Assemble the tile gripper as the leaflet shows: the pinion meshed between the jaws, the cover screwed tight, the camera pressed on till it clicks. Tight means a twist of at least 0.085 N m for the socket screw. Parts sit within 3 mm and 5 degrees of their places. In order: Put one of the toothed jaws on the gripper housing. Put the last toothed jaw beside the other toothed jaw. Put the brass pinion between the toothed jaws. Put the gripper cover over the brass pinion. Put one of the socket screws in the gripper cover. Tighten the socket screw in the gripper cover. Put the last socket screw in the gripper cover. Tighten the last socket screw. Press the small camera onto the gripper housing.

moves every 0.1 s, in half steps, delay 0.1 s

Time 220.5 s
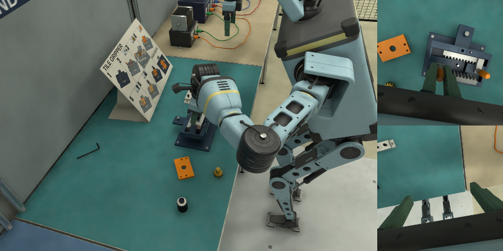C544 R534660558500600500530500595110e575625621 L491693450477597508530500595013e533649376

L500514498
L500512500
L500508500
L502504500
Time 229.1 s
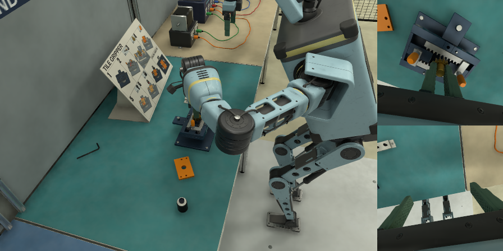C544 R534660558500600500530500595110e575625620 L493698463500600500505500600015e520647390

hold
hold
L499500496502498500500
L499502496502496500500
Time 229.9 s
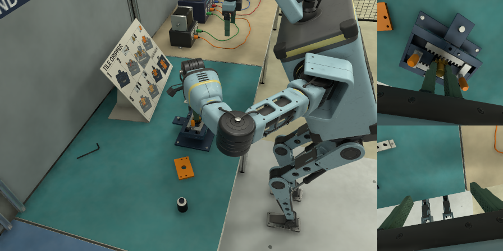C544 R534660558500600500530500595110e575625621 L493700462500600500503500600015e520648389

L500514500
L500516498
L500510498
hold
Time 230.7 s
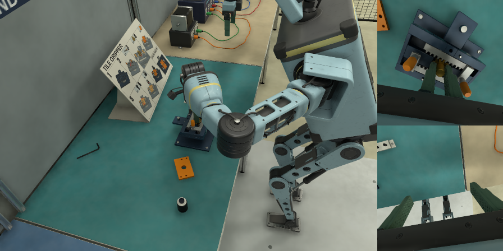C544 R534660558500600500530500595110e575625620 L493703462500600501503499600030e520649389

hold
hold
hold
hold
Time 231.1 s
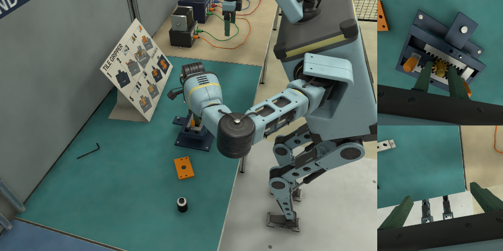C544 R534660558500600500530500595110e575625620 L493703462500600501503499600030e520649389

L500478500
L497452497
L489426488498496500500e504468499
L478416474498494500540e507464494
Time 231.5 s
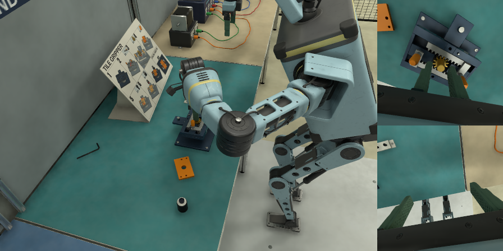C544 R534659558500600500530500595110e575625621 L492690460500600500501500600030e521646389

L455450455500490500540e513482487
L436500432500486498540e516508478
L437530418500484500540e526516468
L455550408500482500540
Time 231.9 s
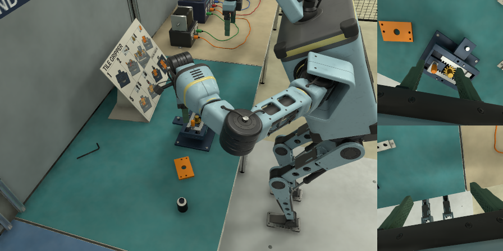C544 R534660558500600500530500595110e575625621 L481690447500600500492500600073e524645385

L477552399500484500537
L495554395498484500500
L506552398498484502500
L515550411500486500500
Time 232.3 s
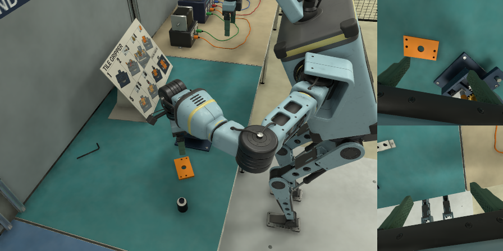C544 R534660558500600500530500595110e575625621 L478701425500600500480500598110e535650374

L514548442500492500500
L506542474
L501526494
hold
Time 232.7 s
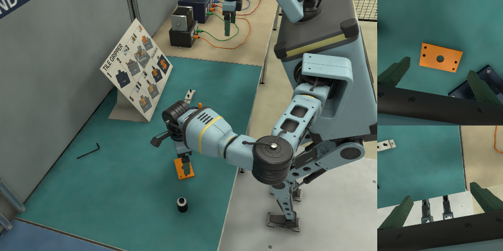C544 R534660558500600500530500595110e575625621 L480710417500600500477500597110e541653370

L500500500500498500500
L500500500
hold
L500504500
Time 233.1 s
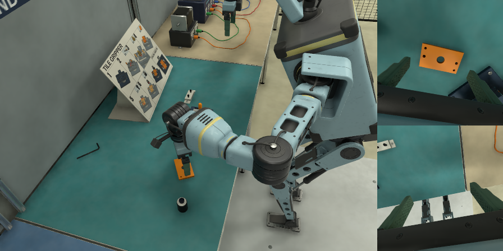C544 R534660558500600500530500595110e575625621 L480710417500600500476500597110e541653370

L498522500500502500500
L497542503
L496548501
L498540500
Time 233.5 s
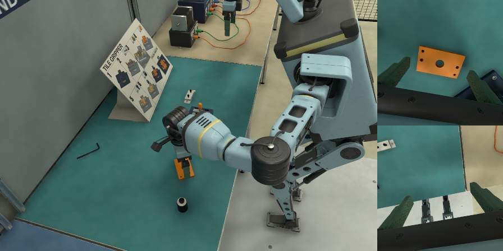C544 R534660558500600500530500595110e575625621 L480717417500600500477500597110e540654370

L500524500
hold
hold
L500500500498500500460
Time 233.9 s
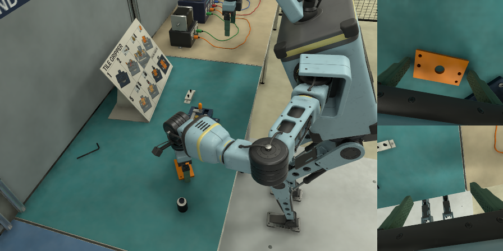C544 R534660558500600500530500595110e575625621 L480720417500600500477500597110e540655370

L500500500498500500460
L500500500500500500460
L500498500502500500490
L500500500500500500490
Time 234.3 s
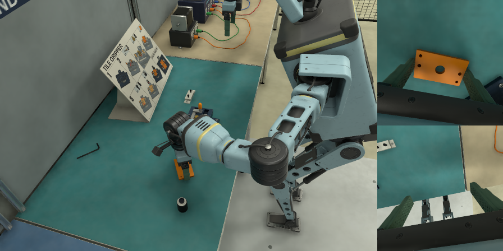C544 R534660558500600500530500595110e575625621 L480720417500600500477500597092e540655370

L500500500500500500490
hold
hold
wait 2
L500484500e500490500
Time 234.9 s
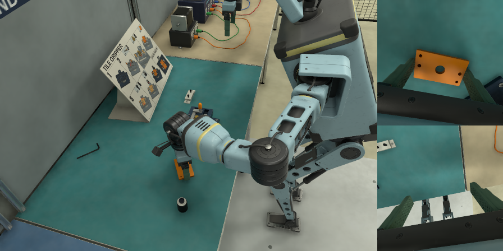C544 R534660558500600500530500595110e575625621 L480720417500600500477500597092e540655370

L500468500
L500450498
L502442498
L500446500500498500500
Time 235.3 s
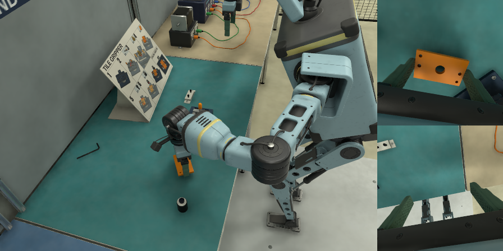C544 R534660558500600500530500595110e575625621 L480709417500600500476500597092e540653370

L500462500
L502482500
L500494500
hold
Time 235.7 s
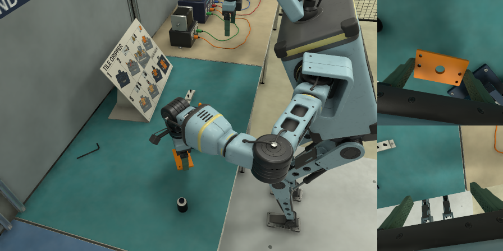C544 R534660558500600500530500595110e575625621 L480705417500600500476500597092e541652370

hold
L500478502
L501454506500498500500
L504430520500488500500
L510418537500478500500
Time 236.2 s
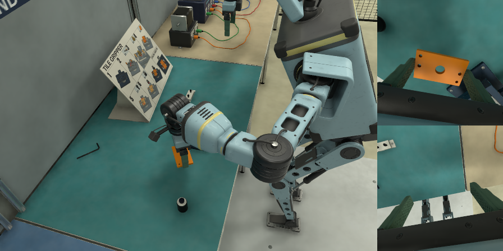C544 R534660558500600500530500595110e575625621 L480699418500600500474500597092e540650371

L520434563500460500500e472476521
L527462586500442498500e463476529
L533482603500432498500e457480536
L537490609500428500500
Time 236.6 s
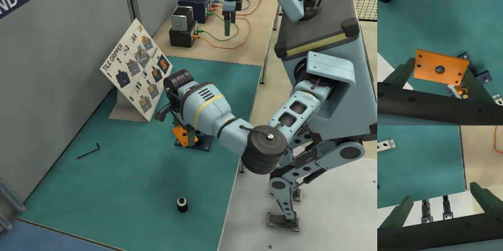C544 R534660558500600500530500595110e575625621 L486687436500600500437500578092e532645377

L536490607500428500500
L533494601502434500500
L525512583502446500500e461490546
L518532562500460498500e472496533
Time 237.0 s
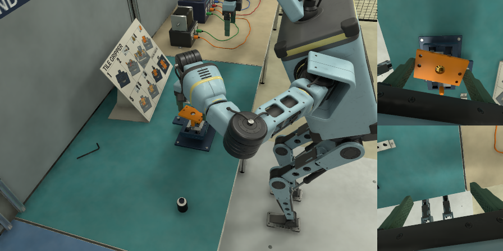C544 R534660558500600500530500595110e575625621 L493686458500600500409500540092e522643387

L509542533500476498500
L503540514
L501530504502498502500
L500520500
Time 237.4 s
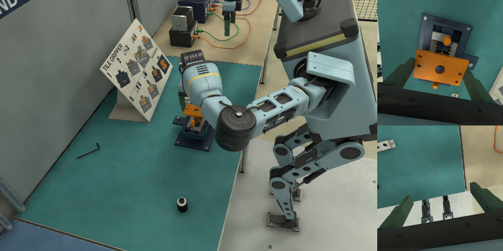C544 R534660558500600500530500595110e575625621 L494694462501600500405501530092e520645390

L500512498500500500500
L500508498
hold
hold
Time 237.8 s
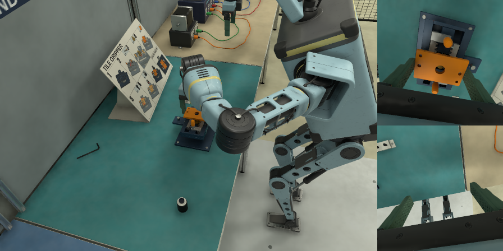C544 R534660558500600500530500595110e575625621 L494696462500600500405500530092e520646390

hold
L498502498
L498506498
L498510498
L498510500
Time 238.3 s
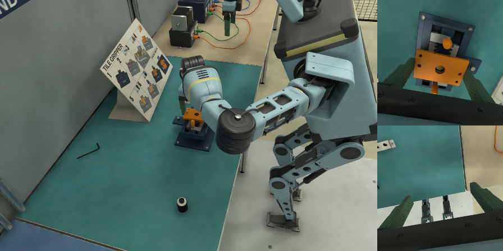C544 R534660558500600500530500595110e575625621 L493698462500600500405500530092e520646390

L500514500
L500518502
L500516500
L498514500
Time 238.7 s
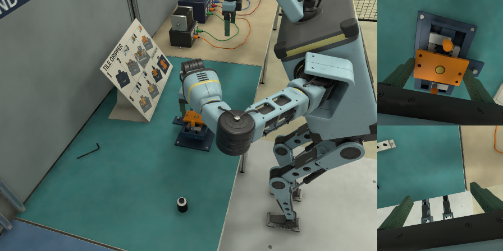C544 R534660558500600500530500595110e575625621 L493701462500600500405500530092e520648390

L500512500
L500510500
L498508500
hold
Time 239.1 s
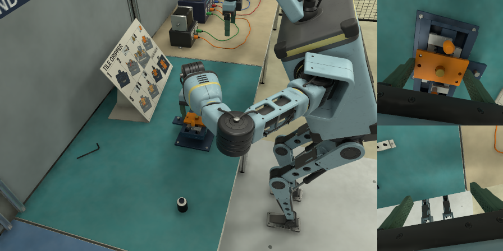C544 R534660558500600500530500595110e575625621 L493703462501600500405501530092e520648390

hold
L498500500500500500514
hold
hold
hold
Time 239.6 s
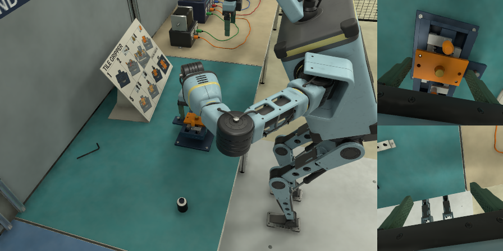C544 R534660558500600500530500595110e575625621 L493703462501600500405501530106e520649390

hold
hold
L500478500
L499452504500496500500
L495432524500486500500e488466521
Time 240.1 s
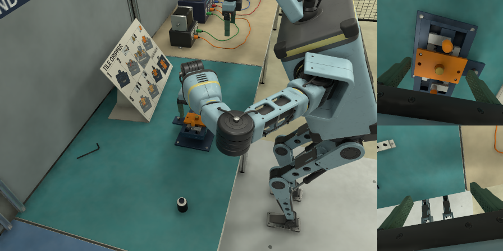C544 R534660558500600500530500595110e575625621 L493696463501600500404501528106e520647390

L491430549500474500500
L486466583500456500500
L483512608500442500500
L480536619500436500500e453500609
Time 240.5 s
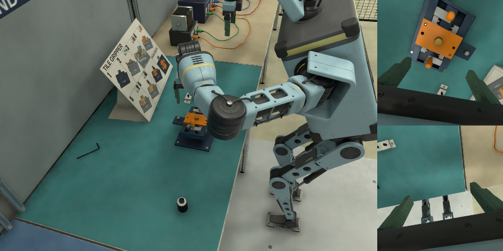C544 R534660558500600500530500595110e575625621 L490692482501600500400501493106e512642405

L479540617500436502460e461504609
L480540613500436502460e471508607
L483540608500436502460e479512607
L483536600500444502460e487512599
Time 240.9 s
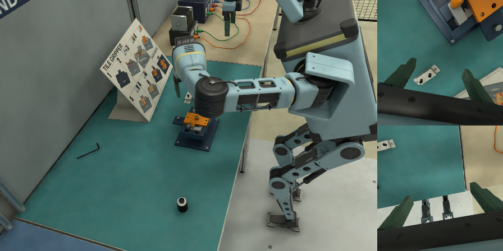C544 R534659558500600500530500595110e575624621 L486699504500600500412500452075e505643429

L486540583500454500460e492518586
L489538554502470502464
L495540524500486502500
L499526506
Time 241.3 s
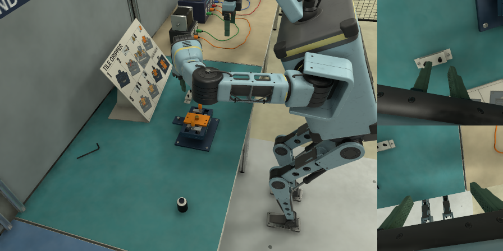C544 R534660558500600500530500595110e575625621 L484708516500600499426499432024e504647442

hold
hold
L499516494502500500500
L498532492
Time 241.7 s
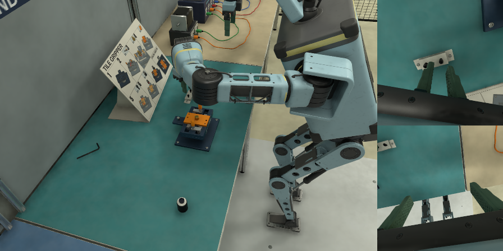C544 R534660558500600500530500595110e575625621 L484711516500600500426500432024e504648442

L499538494
L500530498
L502518498
hold
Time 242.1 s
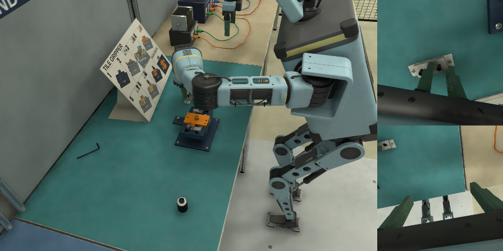C544 R534660558500600500530500595110e575625621 L484716515500600500426500432024e504652441

L500500500
L500500500500502500476
hold
hold
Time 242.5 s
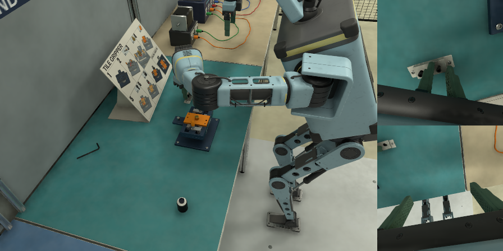C544 R534660558500600500530500595110e575625621 L484716515500600500426500433010e504652441

hold
hold
hold
L500480502
L500460500500496500500
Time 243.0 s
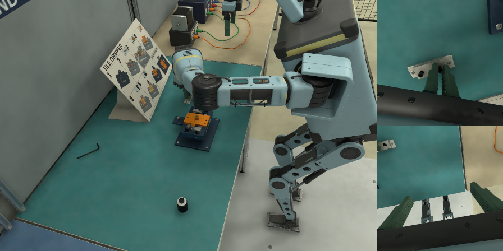C544 R534660558500600500530500595110e575625621 L484713515500600500426500433009e504651441

L500456490500486500500
L500464480500472500500e501474477
L498470466500452500500e503474467
L500474455500440498500
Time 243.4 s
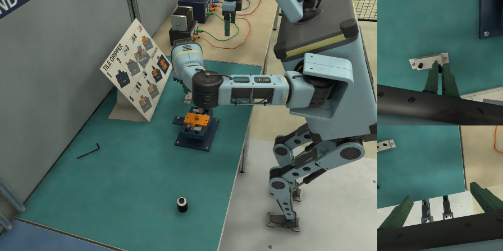C544 R534660558500600500530500595110e575625621 L484705510500600500447500415009e504646436

L500478455500440500500
L502486463500448498500
L503486475500460500500
L502492483498474500500
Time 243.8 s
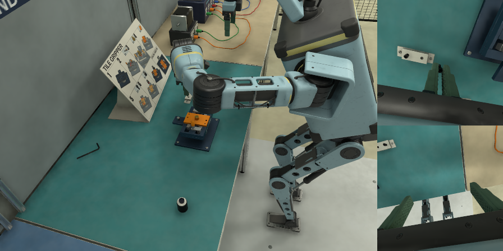C544 R534660558500600500530500595110e575625621 L484702503500600500477500403009e505644428

L500498490498488500500
hold
L500500500
hold
L500498500500498500500
